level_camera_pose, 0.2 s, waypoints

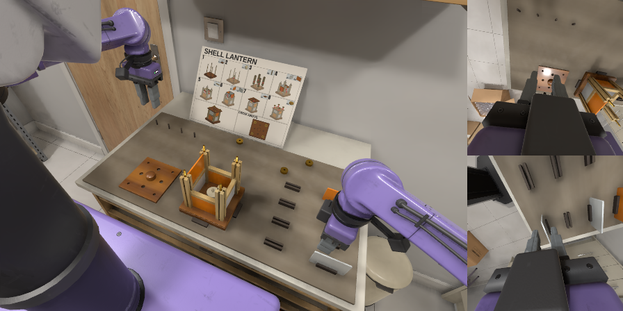R 229 506 234, -1 100 0, 55 0 84, 24. L -246 410 632, 0 100 0, 92 0 -40, 32. Base. Camera 626, 2 71 70, 100 -3 0
R557626308499600500555500584024 L439602408500600500592500460032 B500500500

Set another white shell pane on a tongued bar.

R565631304500600500543500590024 L439603408500600500592500460032
